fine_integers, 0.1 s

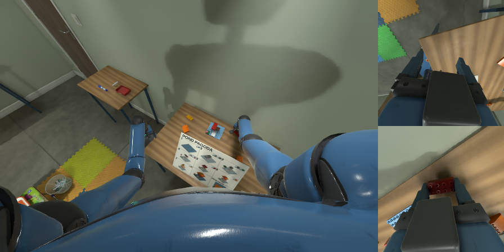R 544 -485 779, 10 -18 -98, -88 -48 0, 63. L 538 219 878, -1 0 -100, 41 -91 0, 84. Base. Camera 98 -10 1704, 52 -7 -85, -14 -99 0
54378,-48482,77864,25978,-15399,2715,6256,53755,21922,87756,30734,6503,-91,8433,0,0,0

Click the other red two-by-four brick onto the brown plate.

54405,-48438,77998,25982,-15400,2708,4960,53750,21927,87759,30738,6511,-103,8433,1,3,1
